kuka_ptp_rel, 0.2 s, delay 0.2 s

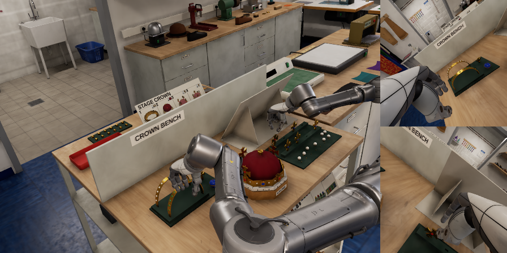R joints 55 56 -60 114 38 -72 69, 687 -202 984, 5 2 -100, 100 6 5, 6, tips 16 35 134, 17 67 135, 7 47 80, -11 44 71. L joints 44 98 -44 129 67 -58 56, 569 425 1101, 0 1 -100, -100 0 0, 34, tips 14 -26 134, 25 -75 135, 7 -75 135, -11 -76 131. Torso joints 754. Base. Camera -81 898 1797, 68 -53 -50, -66 -74 -11

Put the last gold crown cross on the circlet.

R: PTP_REL {A1 0.04, A2 0.02, A3 -0.16, A4 -0.12, A5 -0.02, A6 0.18, A7 0.04}
R: GRIP(6.3)
L: GRIP(33.9)
